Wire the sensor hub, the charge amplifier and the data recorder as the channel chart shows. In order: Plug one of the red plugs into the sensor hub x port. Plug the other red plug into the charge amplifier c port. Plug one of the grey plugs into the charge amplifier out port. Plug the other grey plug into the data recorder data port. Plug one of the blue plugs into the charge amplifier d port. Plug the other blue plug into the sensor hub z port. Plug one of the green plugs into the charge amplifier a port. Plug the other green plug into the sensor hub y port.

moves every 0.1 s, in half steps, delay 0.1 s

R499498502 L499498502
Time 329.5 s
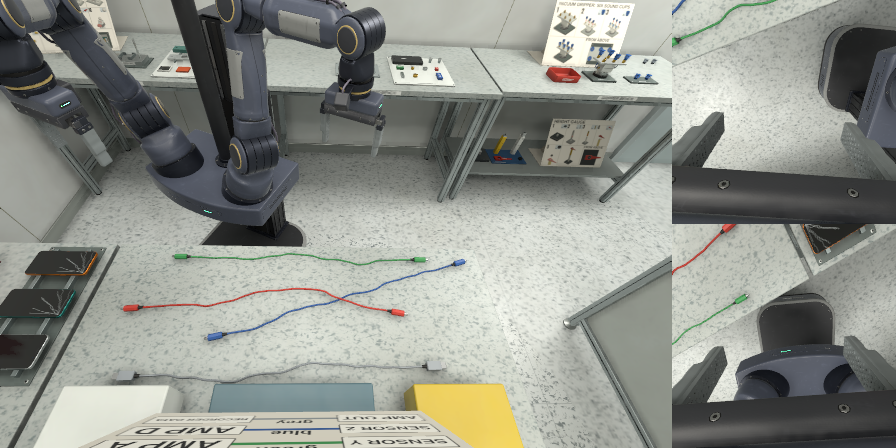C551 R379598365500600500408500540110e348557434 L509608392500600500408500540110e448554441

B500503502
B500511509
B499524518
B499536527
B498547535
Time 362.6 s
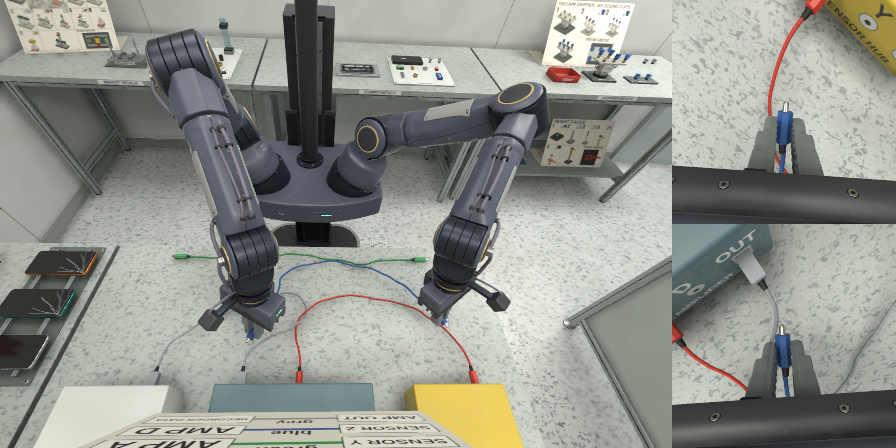C551 R464655299491598482410500543013e439558371 L558655308511598484417500444013e590578383

R542516457500454500500 L454516425498558499500
R532528460501454498500 L465530435498556499500
R518534472501462498500 L480534459498546499500
R508528484498472499500 L490528480498536499500
R502516494498484499500 L496516492500520500500
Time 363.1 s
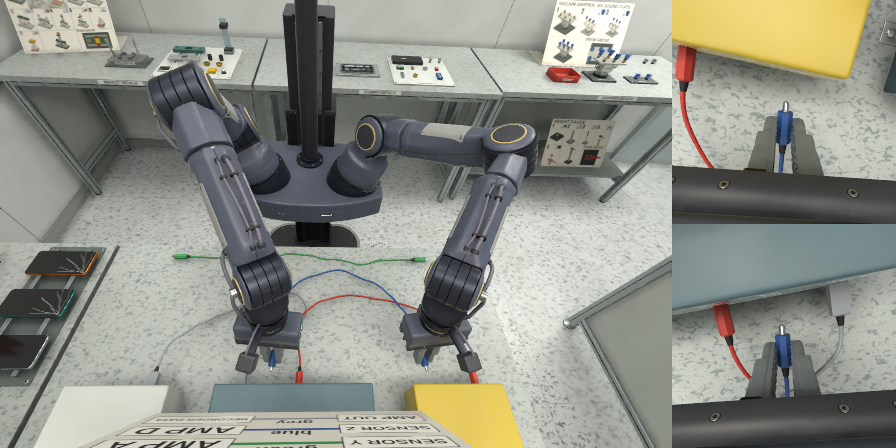C551 R474660289499598480400500505013e440567362 L548660290502598480401500489013e586590369

R500506500 L498506499500508500500
hold
hold
hold
L499498502
R499498497 L501496496
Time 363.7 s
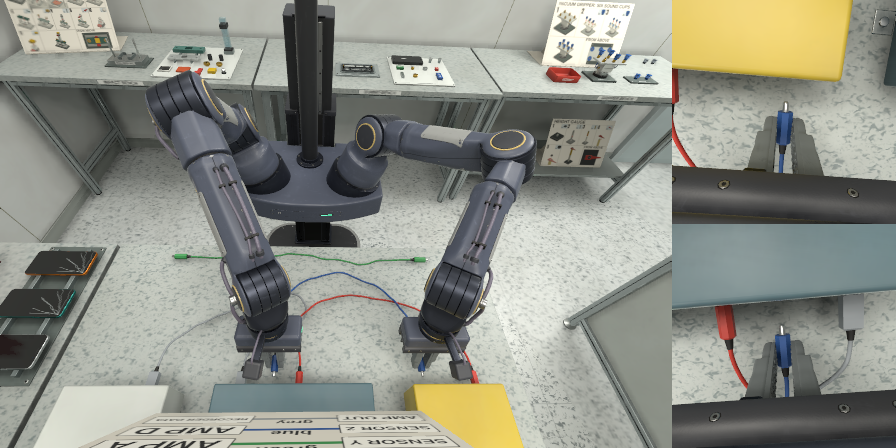C551 R475662288501598479400500498013e439568360 L548663289500598480400500498013e586592368

R498496489 L502496488
R498498482500502500500 L499496483
R496498480 L500498481
R498500480 L501498479
R499498478 L499498478e489518483
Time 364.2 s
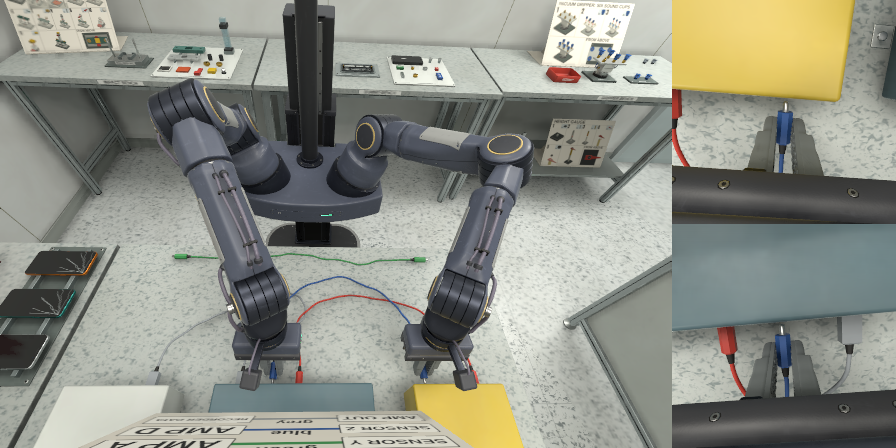C551 R474662284500598479400500498013e440570359 L548662285500598480400500498013e585593366

R501498479 L498498480
R498498476 L499498478
R499498478 L499498478
R498498480 L500498481
R498498489 L499498491
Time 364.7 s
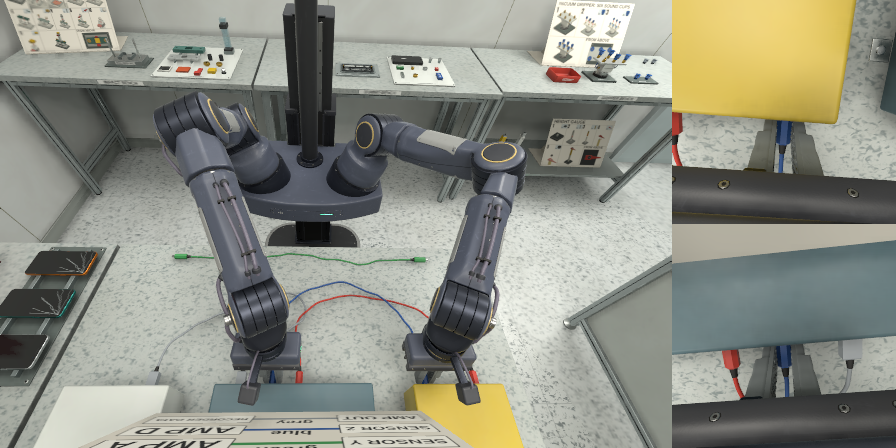C551 R475662280500598481400500499013e441575356 L548662282500598481400500498013e582596363

R497498501 L499498502
R498498506496500501500 L499498504
hold
L499496504
R497498503
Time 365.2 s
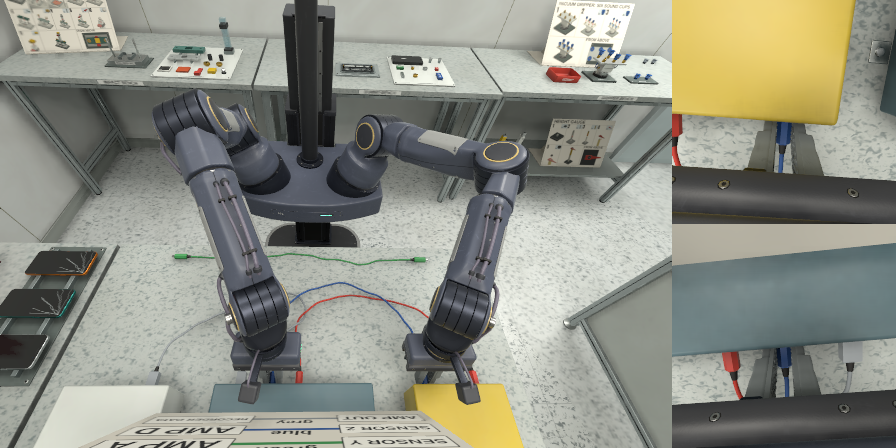C551 R475662280500598479400500498013e441573357 L548663282500598480400500498013e583596363

hold
R497498503500500500516 L499496504500498500516
hold
L499496504500500500500
hold
hold
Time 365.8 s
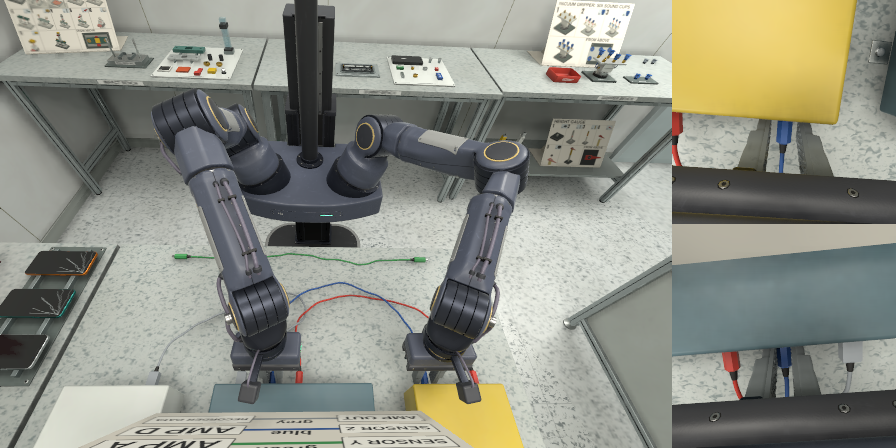C551 R474662280500598479400500498019e441573357 L548662282500598480400499498029e583595364

hold
R498488506500506500500 L498490506500494500500
R496470513500516500500 L500472513498484499500
R478456533500528500500 L504458533498472499500
R450458559500538500500 L509458560500460500500e517456537
